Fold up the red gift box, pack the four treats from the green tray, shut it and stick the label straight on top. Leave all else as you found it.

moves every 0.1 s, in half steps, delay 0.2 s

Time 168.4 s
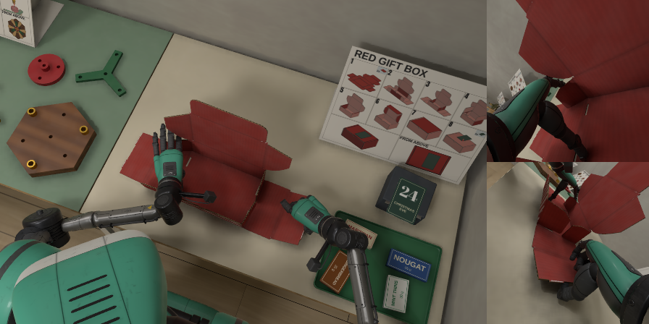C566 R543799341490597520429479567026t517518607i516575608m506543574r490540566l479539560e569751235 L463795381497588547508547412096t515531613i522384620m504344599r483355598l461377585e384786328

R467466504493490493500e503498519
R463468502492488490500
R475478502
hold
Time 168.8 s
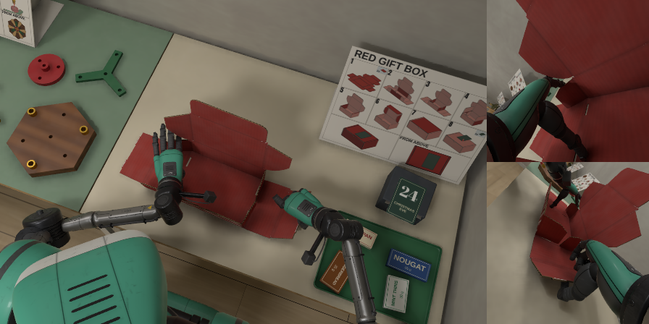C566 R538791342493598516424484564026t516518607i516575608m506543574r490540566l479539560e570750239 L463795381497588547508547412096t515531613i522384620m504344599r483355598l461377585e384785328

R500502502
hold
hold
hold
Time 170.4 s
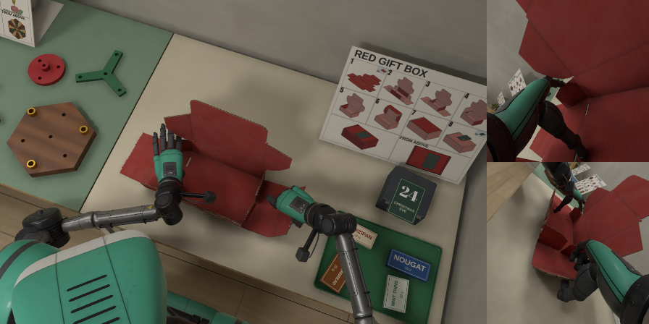C566 R535789342494599515423486562025t516517606i517570608m506543574r490540566l479539560e570750240 L463795381497588547508547412096t515531613i522384620m504344599r483355598l461377585e384785328

Ri500495500
Ri501495500
Ri501495500
Ri501495500
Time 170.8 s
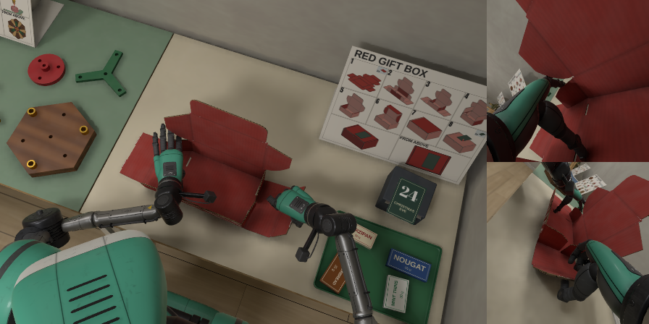C566 R535789342494599515423486562022t516517606i518564608m506543574r490540566l479539560e570750240 L463795381497588547508547412096t515531613i522384620m504344599r483355598l461377585e384785328

Ri500495500
Ri500495500
Ri500495500
Ri501495500
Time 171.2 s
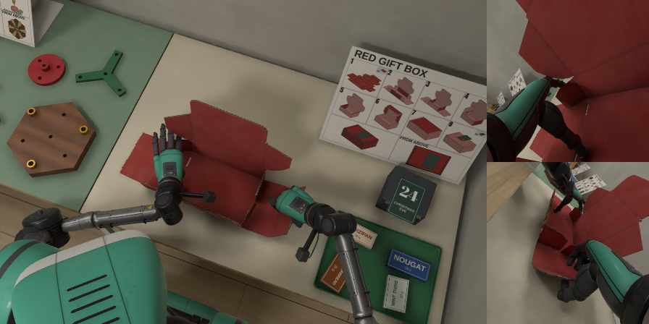C566 R535789342494599515423486562018t516517606i518557608m506543574r490540566l479539560e570750240 L463795381497588547508547412096t515531613i522384620m504344599r483355598l461377585e384785328

Ri501495499
Rt500503500i500498499
Rt500506499i500497497m500500497r500501498l500501498
Rt501509498i501495496r500500497l501500497
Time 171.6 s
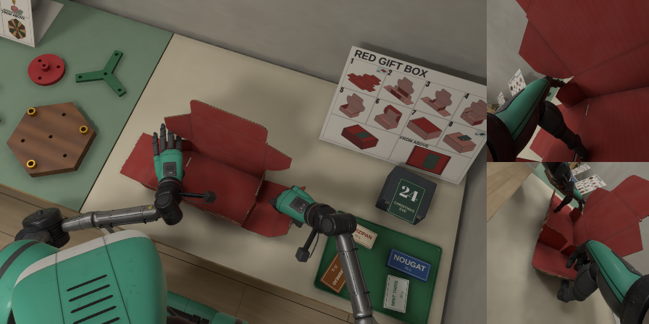C566 R535789342494599515423486562016t516517606i519552608m506543574r490540566l479539560e570750240 L463795381497588547508547412096t515531613i522384620m504344599r483355598l461377585e384785328

Rt501508498i501495496m500500497l501501497
Rt501509498i501493497m500500497r500500497l501501497
Rt501508498i501494498m500500497r500500497l501501498
Rt501508498i501494498m500500497l500500498
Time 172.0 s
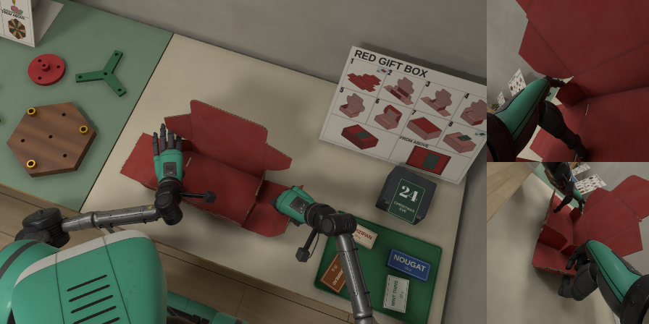C566 R535789341494599515423486562003t517527605i520547603m506543570r490540563l479540556e570750240 L463795381497588547508547412096t515531613i522384620m504344599r483355598l461377585e384785328

Rt501508498i501494498m500500497r500501497l500500498
Ri501493496m500500497l500500498
Rm500500497r500501497l500501498
Rt501506495i502492494m500500497l500501498
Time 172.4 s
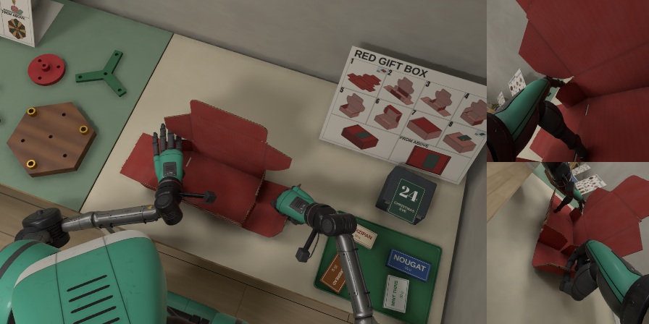C566 R535789341494599515423487562000t517531607i520546606m506544568r490541560l478540554e570750239 L463795381497588547508547412096t515531613i522384620m504344599r483355598l461377585e384785328

Rm500500497r500501498l500501498
hold
hold
Rm500500498r500501499
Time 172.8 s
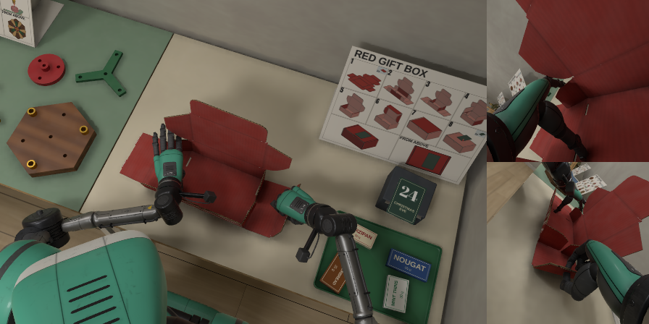C566 R535789341495599515423487562000t517532608i520547606m506546565r490541557l478541552e570750240 L463795381497588547508547412096t515531613i522384620m504344599r483355598l461377585e384785328

hold
R490500510495496495500
R471494517488490486500
R455484525483488479500
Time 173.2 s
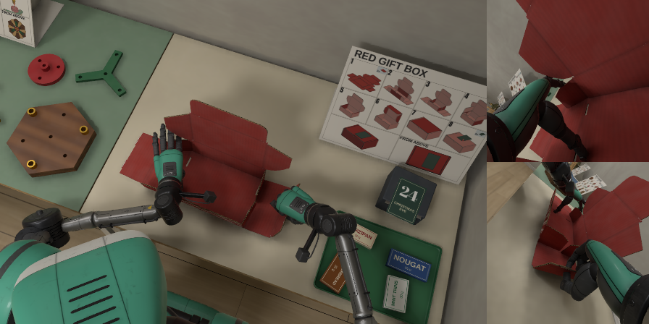C566 R534789342495599514422488561000t517532607i520547606m506546563r490542556l478541551e570750241 L463795381497588547508547412096t515531613i522384620m504344599r483355598l461377585e384785328

R448472527482488476500
R448462529485492479500
R446458529487494483500
R444460531490498486500
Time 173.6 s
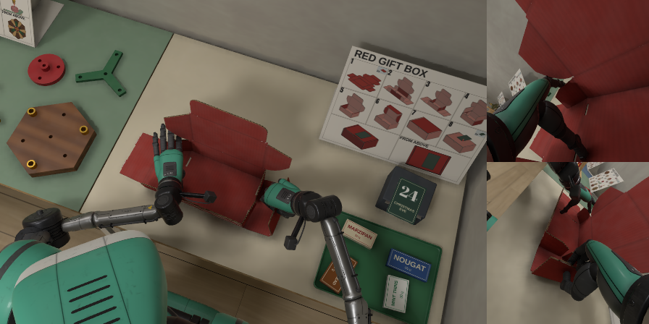C566 R527785345508600504417504555000t517532608i520547607m506546563r490542556l478541551e568755256 L463795381497588547508547412096t515531613i521384620m504344599r483355598l461377585e384785328

R440468530492500488500
R440478530495500493500
R440488530497500495500
R442498528
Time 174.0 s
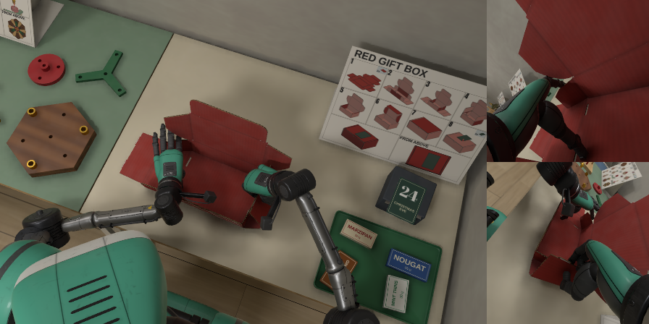C566 R516777349518598498417516553000t517532608i520548607m506546563r490542556l478541551e563755272 L463795381497588547508547412096t515531613i522384620m504344599r483355598l461377585e384785328

R446506527
Rt500505495i502489491m500499500
R510504500
R545496486501502504500
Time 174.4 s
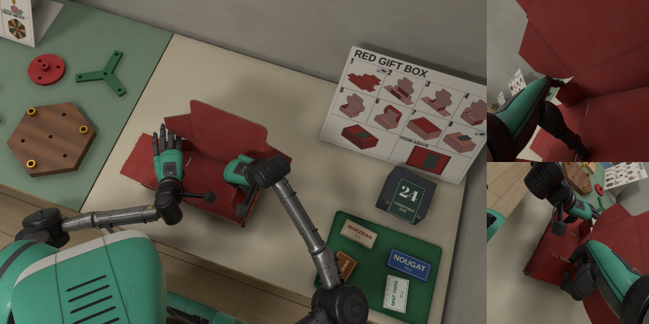C566 R506776354520598497417519552000t517532607i519549609m506546563r490542556l478541551e559756280 L463795381497588547508547412096t515531613i521384620m504344599r483355598l461377585e384785328

R565498477501502506500t501504496i503488489
R570504474503500507500
R570508474505500509500
R556510479505500509500
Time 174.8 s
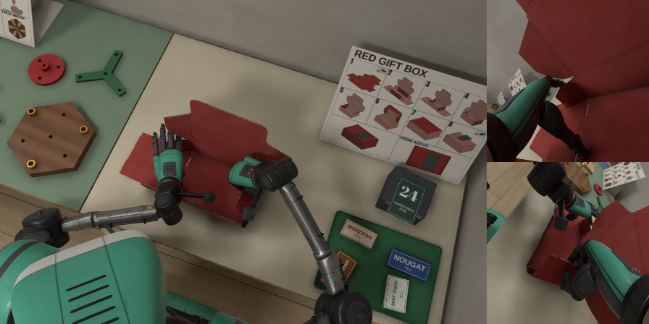C566 R514775350517598498417516553000t517533607i520548607m506545561r490542556l478541551e564755270 L463795381497588547508547412096t515531613i522384620m504344599r483355598l461377585e384785328

R532506491
R510502500
hold
hold
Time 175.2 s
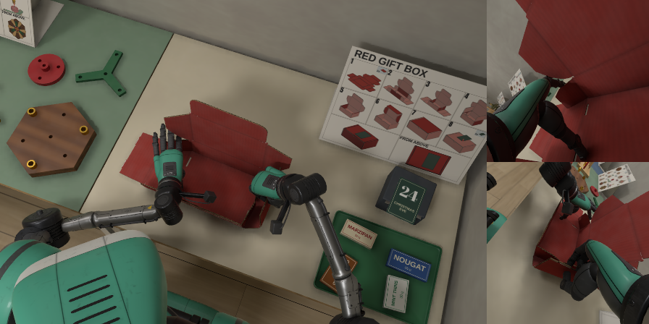C566 R523776346513599501416510553000t517533607i520547606m506545562r490542556l478541551e567754262 L463795381497588547508547412096t515531613i522384620m504344599r483355598l461377585e384785328

Rt500502499i501494496
R501498504t500501500i500499500
R501494504t500499500i500501500
R503490505t500498499i500501500
R506478503t500497500i500502500
